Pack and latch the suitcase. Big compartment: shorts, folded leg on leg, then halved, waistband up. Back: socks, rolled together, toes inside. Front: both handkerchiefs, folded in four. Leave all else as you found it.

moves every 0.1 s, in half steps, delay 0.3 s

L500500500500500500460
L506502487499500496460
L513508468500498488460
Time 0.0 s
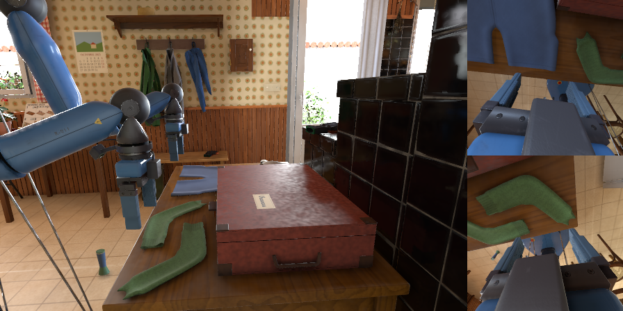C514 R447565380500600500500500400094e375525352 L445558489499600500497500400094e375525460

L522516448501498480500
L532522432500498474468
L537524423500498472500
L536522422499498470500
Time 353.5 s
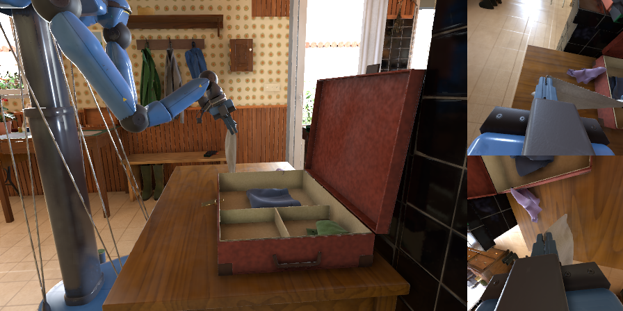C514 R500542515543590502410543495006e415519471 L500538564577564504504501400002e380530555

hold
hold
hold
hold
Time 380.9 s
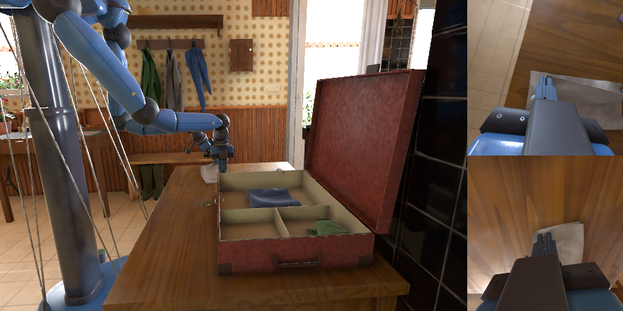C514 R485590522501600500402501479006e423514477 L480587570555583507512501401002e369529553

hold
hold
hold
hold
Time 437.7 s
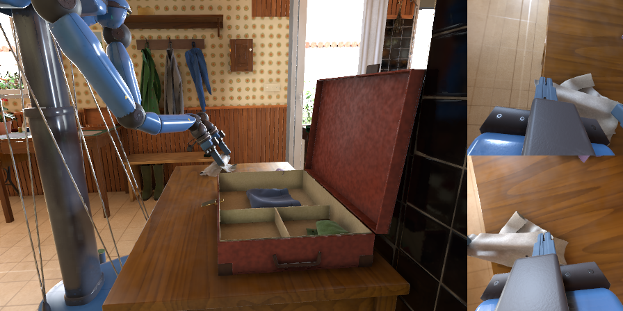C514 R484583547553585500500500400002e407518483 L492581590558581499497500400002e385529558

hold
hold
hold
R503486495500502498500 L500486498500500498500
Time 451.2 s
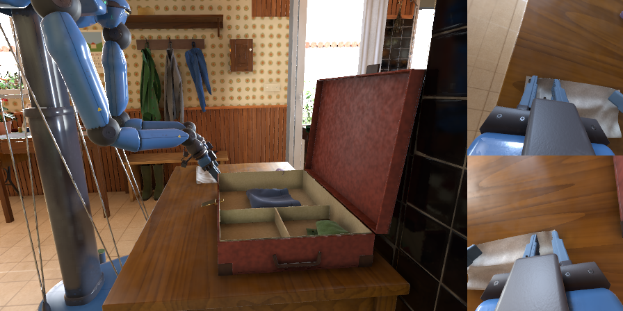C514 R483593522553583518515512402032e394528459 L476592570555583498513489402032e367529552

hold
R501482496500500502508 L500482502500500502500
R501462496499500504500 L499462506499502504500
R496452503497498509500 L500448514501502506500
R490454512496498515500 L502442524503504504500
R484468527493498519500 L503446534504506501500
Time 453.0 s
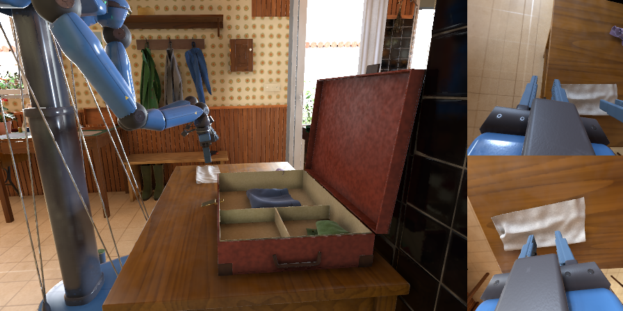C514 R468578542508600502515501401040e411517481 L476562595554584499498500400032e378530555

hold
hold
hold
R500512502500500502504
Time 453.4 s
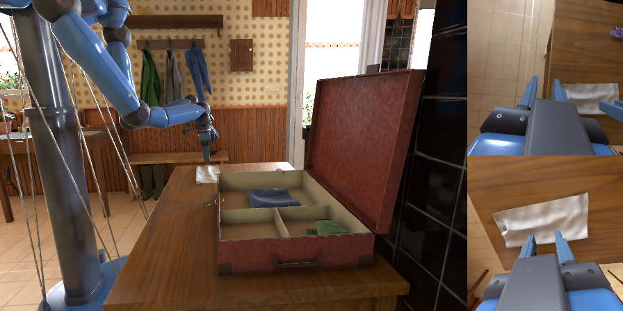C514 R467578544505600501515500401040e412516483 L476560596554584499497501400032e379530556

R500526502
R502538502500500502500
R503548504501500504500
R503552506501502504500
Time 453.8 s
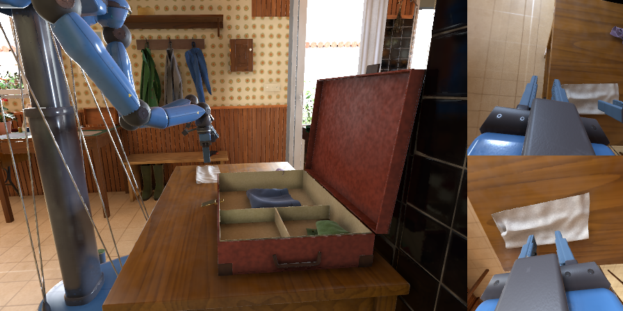C514 R467580544504600501515500401040e413516484 L476560596554584499497501400032e379530556

R503548506501502504500
R503538504499500504500
R503524504
R500512502
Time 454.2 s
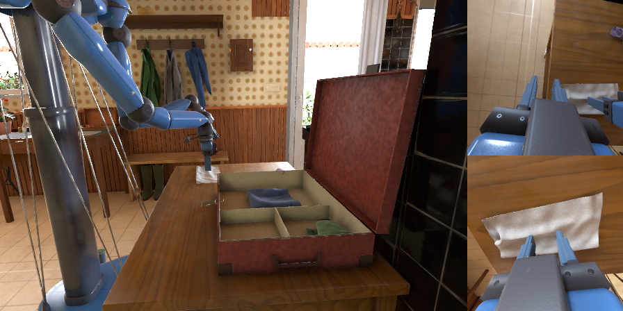C514 R468591545502600501514500401044e415513486 L476560596554584499497501400032e379530556

hold
hold
hold
R500504500
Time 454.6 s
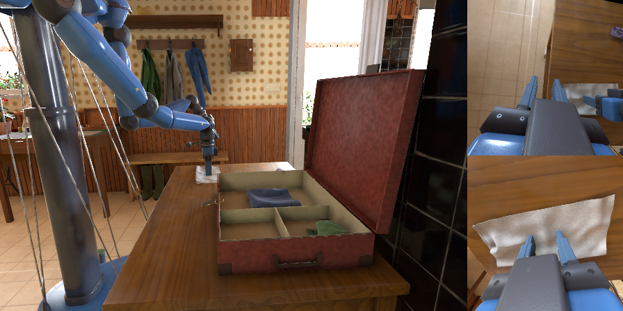C514 R468595546500600500515500401044e419510489 L476560596554584499497501400032e379530556

R500508500
R500510500
R498512498
hold
R498510498
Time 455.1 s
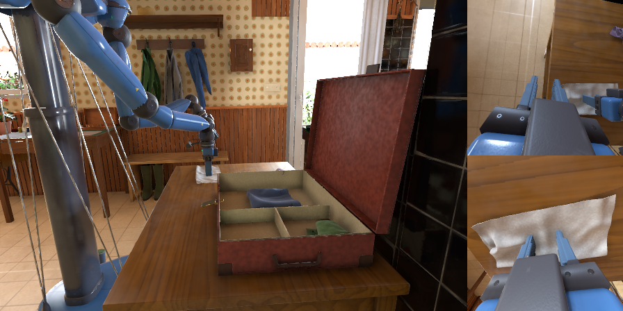C514 R468596546500600500515500401044e419510490 L476560596554584499497501400032e379530556

hold
hold
hold
hold
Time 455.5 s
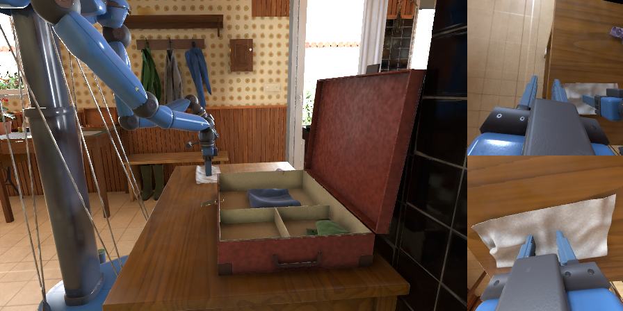C514 R468596546500600500515500401044e419509490 L476560596554584499497501400032e379530556

hold
R498510498500500500490
R498510498500500500490
R498510498500500502490
R498510498500500502490
R498510498500500500490
R498510498500500500490
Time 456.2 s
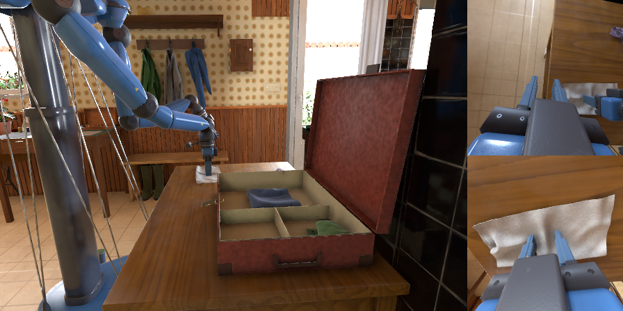C514 R468596546500600500515500401035e419510490 L476560596554584499497501400032e379530556

R498508498500500500490
R498510498500500500490
R498510498500500502490
R497510496500500502492
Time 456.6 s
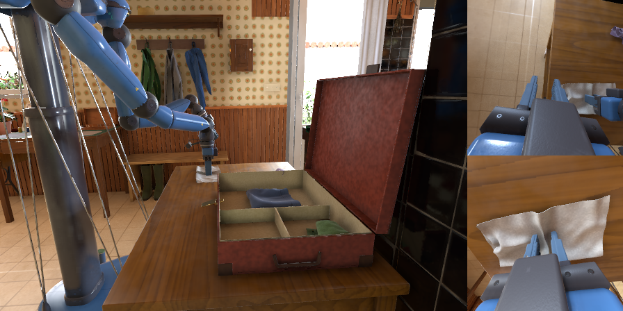C514 R468596546500600500515500401024e419509490 L476560596554584499497501400032e379530556

R497510496500500500492
R498510498500500500495
R498510498
hold
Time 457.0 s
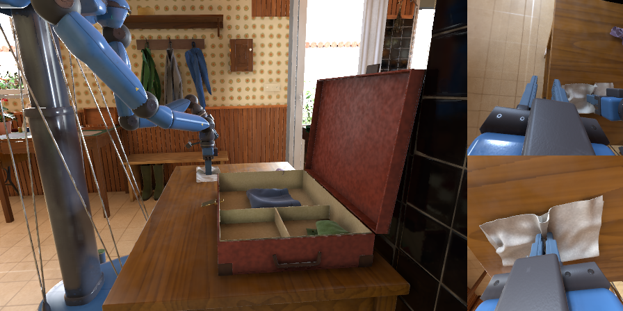C514 R468596546500600501515501401007e419509490 L476560596554584499497501400032e379530556

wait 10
R497512496
hold
R497510496
hold
hold
hold
hold
hold
R497512496
hold
hold
R497510496
hold
hold
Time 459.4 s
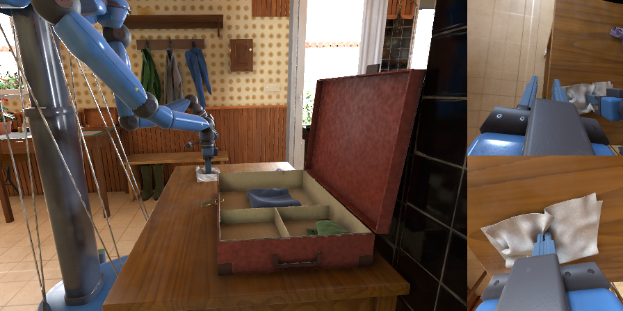C514 R468596546500600501515501401003e419510490 L476560596554584499497501400032e379530556

hold
hold
R497512496
hold
hold
R497510496
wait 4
R497512496
hold
hold
hold
R497506496
R497500496498500500500
R497492496
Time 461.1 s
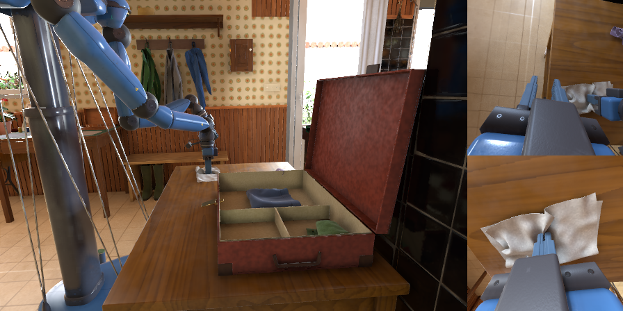C514 R468596546500600501515501401003e419510490 L476560596554584499497501400032e379530556

R498484498
R498480500
R498482500
R500486500498500502500
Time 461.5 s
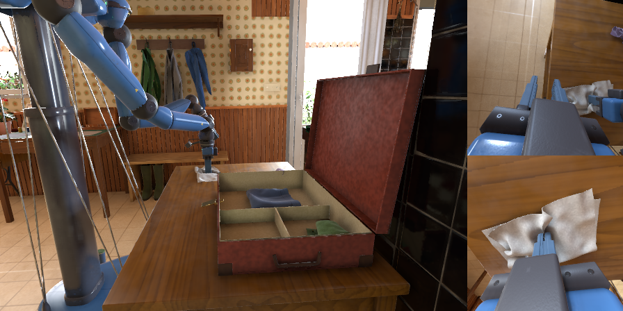C514 R468595546500600500515500401002e418510489 L477560596554584499497501400032e379530556

R500490500
R500494500
hold
hold
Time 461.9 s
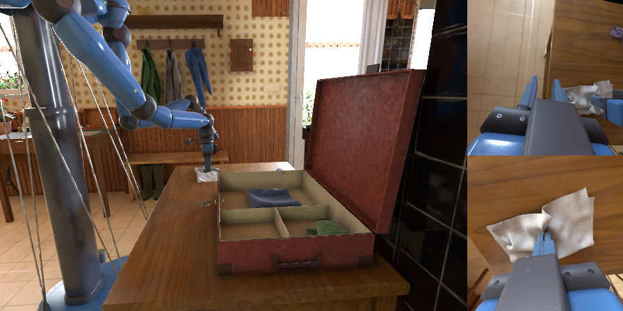C514 R468591546499600500515500401002e417511488 L476560596554584499497501400032e379530556

R500492500500500498500
R500484500
R500480500502500498500
R500476498
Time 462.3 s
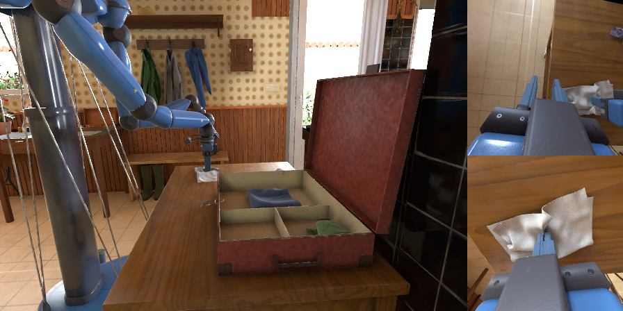C514 R468591545499600499515499401002e417511488 L476560596554584499497501400032e379530556

R500474498499500496500
R500474500
R498480500500500498500
R500488500
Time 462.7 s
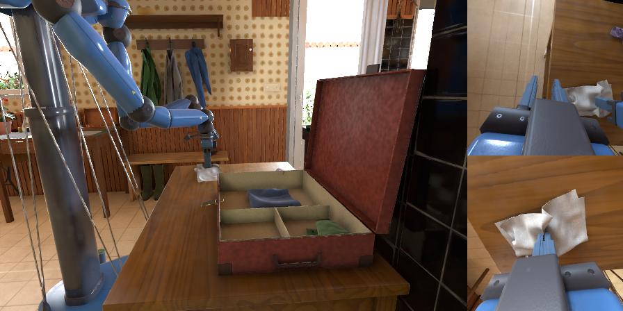C514 R468586545501600500515500401002e416513487 L476560596554584499497501400032e379530556

R500494500
hold
hold
R500500500
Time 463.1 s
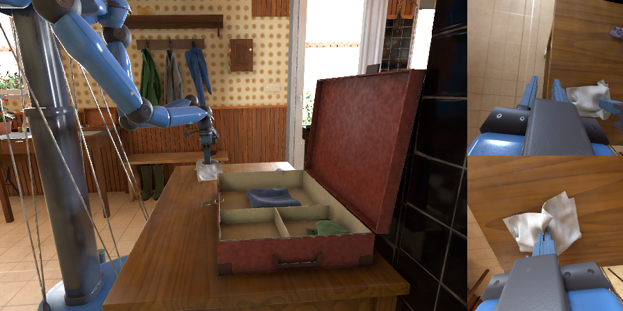C514 R468582545503600500515500401002e415514486 L476560596554584499497501400032e379530556

R500498500
R502490500500500498500
R502478500501500496500
R502468500501500496500
R502462500499502496500
R504458501499502496500
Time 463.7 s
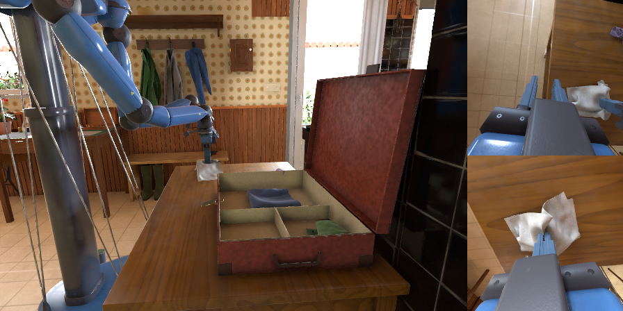C514 R468581546503600500515499401002e414514486 L476560596554584499497501400032e379530556

R504458499501500494500
R510462488501502492500
R515468479501504492500
R518470475501504492500
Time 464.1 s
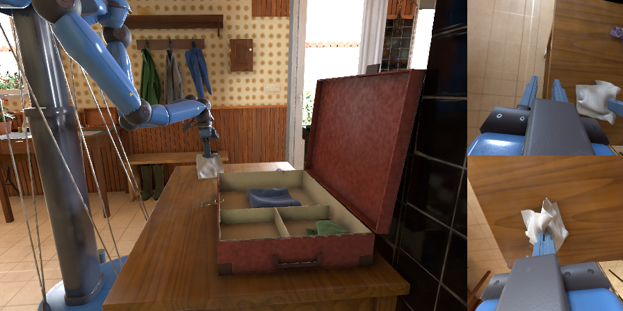C514 R469573546507600500514499401002e413515485 L476560596554584499497501400032e379530556

R519470477501504492500
R515478481499502494500
R510484486499502494500
hold
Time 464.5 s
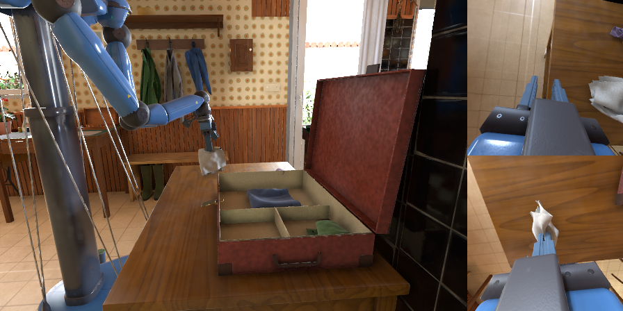C514 R472565542513599501512500401002e412517482 L476560596554584499497501400032e379530556

hold
hold
R500498500
hold
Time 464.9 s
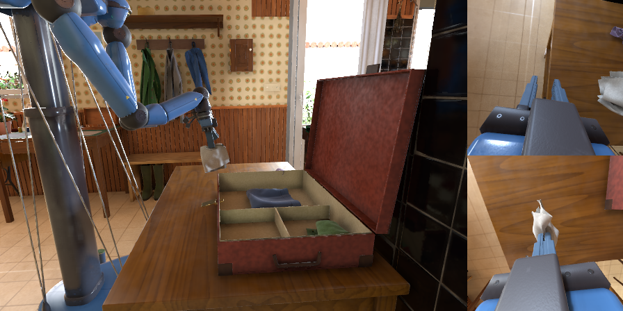C514 R474561539517599501510499401002e412518481 L476560596554584499497501400032e379530556

hold
hold
R500500500
hold
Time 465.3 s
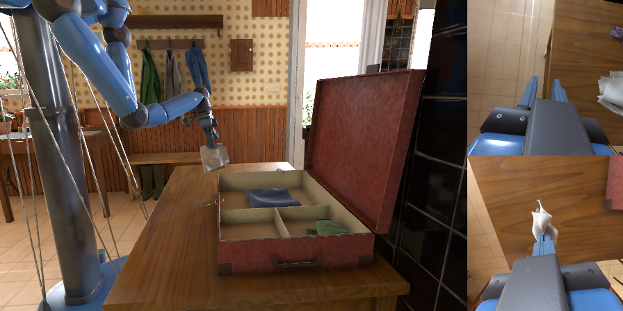C514 R474561539517599501510499401002e412518481 L476560596554584499497501400032e379530556

hold
hold
hold
R506490487500500498500
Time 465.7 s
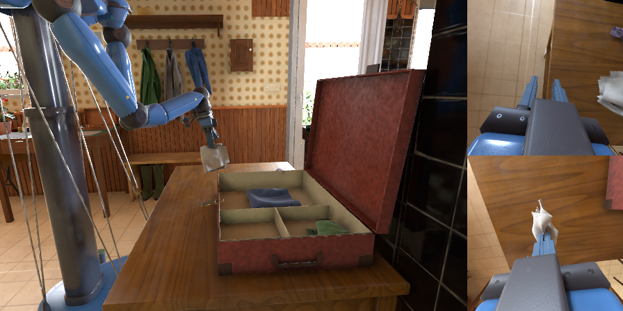C514 R474561539517599501510499401002e412517481 L476560596554584499497501400032e379530556

R512478472501500494500
R516470457501502492500
R516464447500502490500
R520460444500502488500
R520462446500502488500
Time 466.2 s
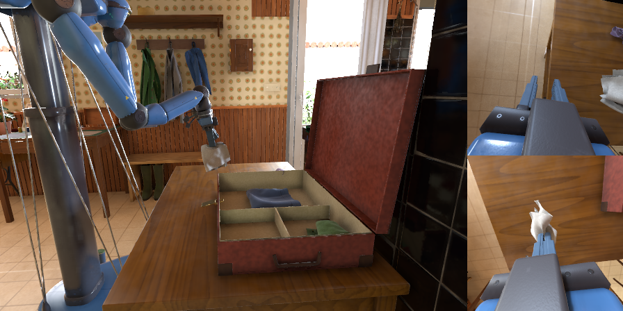C514 R476559536519598501510499400002e411518479 L476560596554584499497501400032e379530556

R522462446500504488500
R522462446500502490500
R522470446499502492500
R521480442499502494500
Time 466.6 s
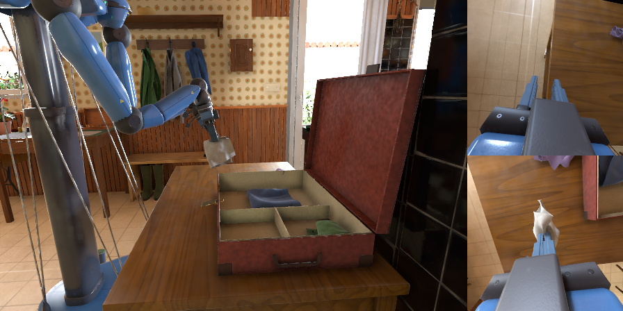C514 R480551524527596502508499400002e409521473 L476560596554584499497501400032e379530556

R521490438
R521496436
R521498436
R521498436
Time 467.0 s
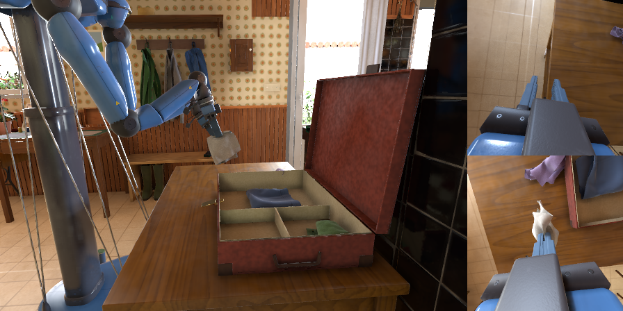C514 R485544512534594502507499400002e408523468 L476560596554584499497501400032e379530556

R520500434
R520500434
R521498436
R521498436
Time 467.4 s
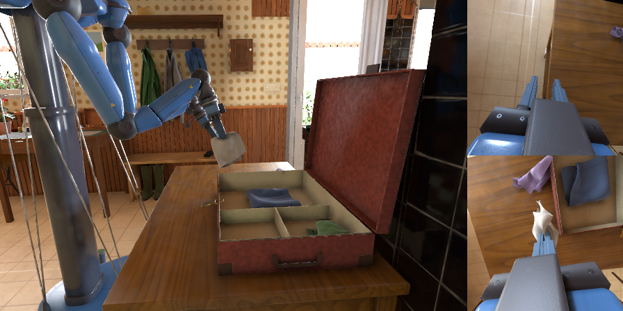C514 R490544498534594502507499400002e408524462 L476560596554584499497501400032e379530556

R520500434
R520502434500502500500
R518508434498502502500
R517516437499500506500
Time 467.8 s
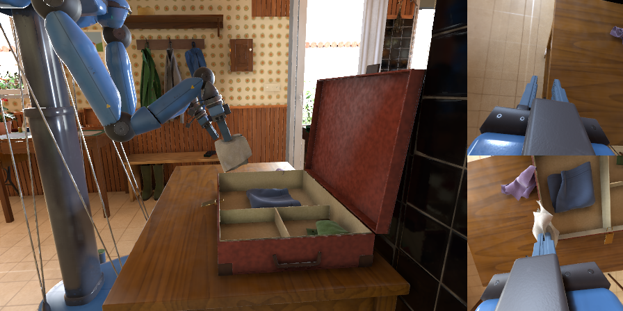C514 R495543484534594502507500400002e409525458 L476560596554584499497501400032e379530556

R515522441500500510500
R515528443500500510500
R515530441498500510500
R513530441498500512500
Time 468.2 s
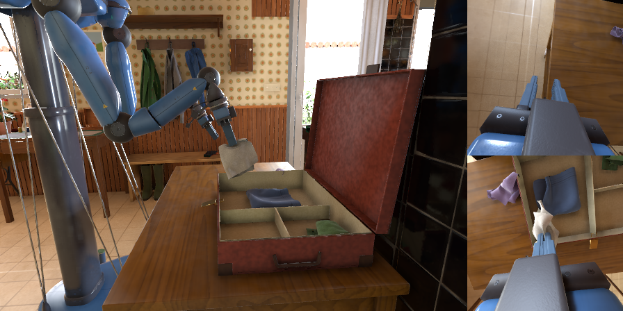C514 R499546469531595501506499400002e410525453 L476560596554584499497501400032e379530556

R513530441500502512500
R515530441500502512500
R513528439500500512500
R511526440500500510500
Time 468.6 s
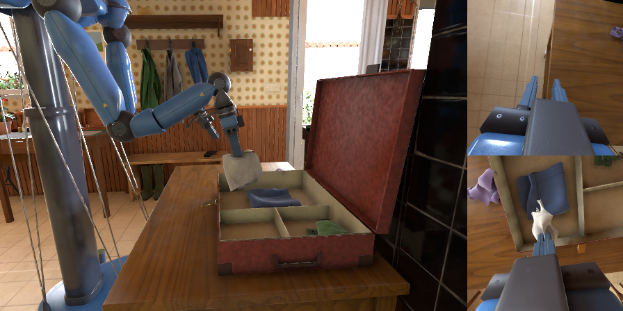C514 R502552457523597501506499400002e415523450 L476560596554584499497501400032e379530556

R507526438498500510500
R506524436498500510500
R504520437501500508500
R502518437503500506500
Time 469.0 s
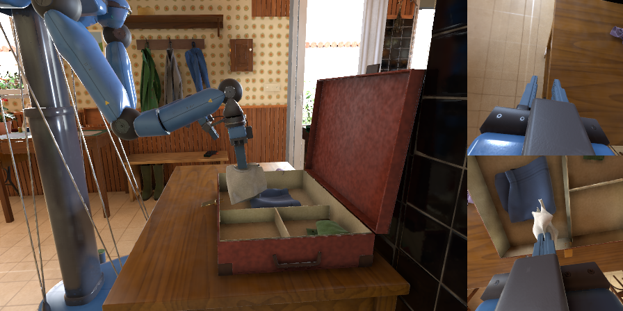C514 R505559443514599501506500400002e420521446 L476560596554584499497501400032e379530556

R500518437503500504500
R500518437504500501500
R500520437506500499500
R503522439506500499500
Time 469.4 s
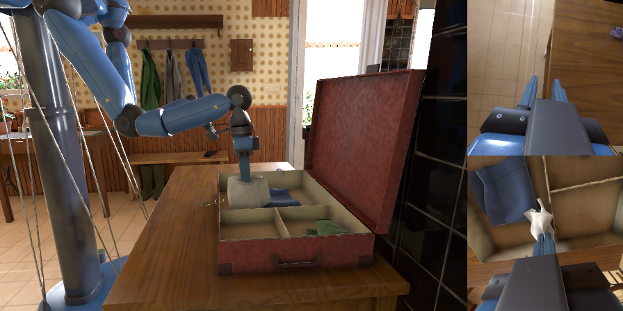C514 R507564429507600501506501400002e424519440 L476560596554584499497501400032e379530556

R501528443506500499500
R500534449506500501500
R500530460506500501500
R502520471
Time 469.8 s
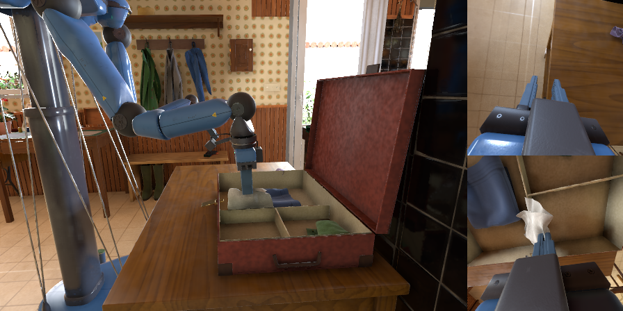C514 R507569416506600506506505400002e427517434 L476560596554584499497501400032e379530556

R500510486
R499502496
hold
hold
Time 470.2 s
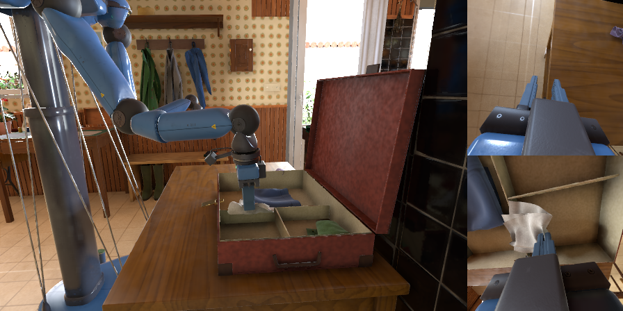C514 R508575407506599510506510401002e429514429 L476560596554584499497501400032e379530556

hold
R501506492502500500500
R500512484
R499518478502502498500
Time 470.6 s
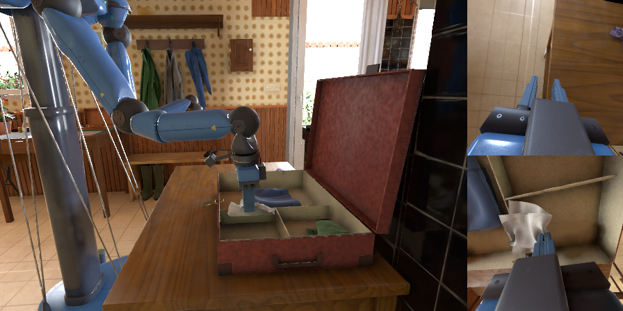C514 R507576406506599510506510401002e429514429 L476560596554584499497501400032e379530556

R500520472504502497500
R499522470
R502522471504500497500
R502524471
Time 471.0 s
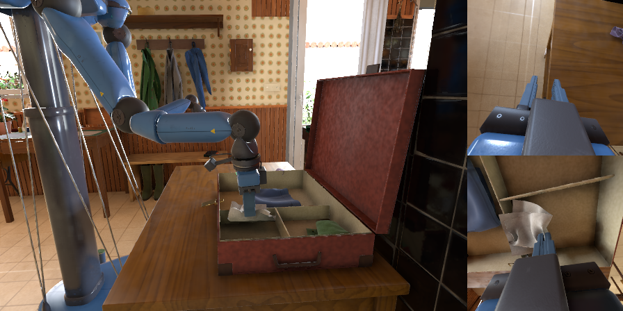C514 R508578403507599511506511401002e430513427 L476560596554584499497501400032e379530556

R500522472502500498500
R500522474504500497500
R500526474
R500526474501500496500
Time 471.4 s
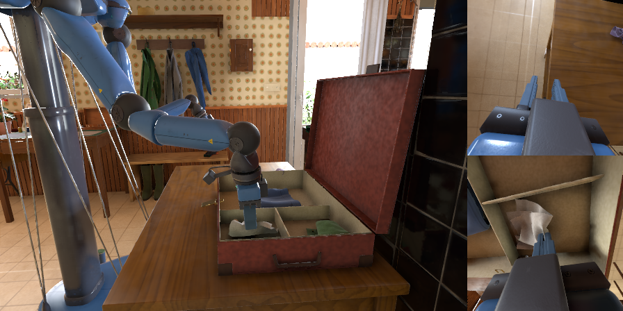C514 R508584397508599514506513401002e432510423 L476560596554584499497501400032e379530556

R500526474
R499520480
R500512488498500498500
R499506494
